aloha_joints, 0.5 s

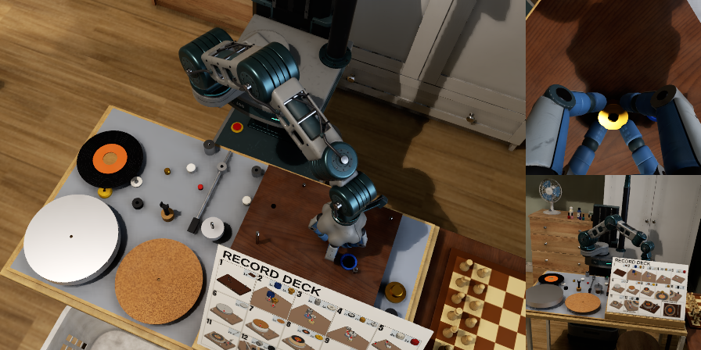R joints 26 -89 45 74 0 61 59, 424 357 832, 0 0 -100, 100 8 0, 30, tips 0 -25 157, 24 0 157, 0 24 157, -24 0 157. Torso joints 529. Base. Camera 907 370 2053, -41 -18 -89, -42 91 1
[0.450, -1.557, 0.787, 1.289, 0.001, 1.065, 1.030, 0.18, 0.000, -0.025, 0.157, 0.024, 0.000, 0.157, 0.000, 0.024, 0.157, -0.024, 0.000, 0.157, 0.529, 0.000, 0.000, 0.000]

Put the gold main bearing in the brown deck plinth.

[0.449, -1.556, 0.787, 1.288, 0.001, 1.065, 1.031, 0.28, 0.000, -0.032, 0.157, 0.031, 0.000, 0.157, 0.000, 0.033, 0.157, -0.033, 0.000, 0.157, 0.529, 0.000, 0.000, 0.000]
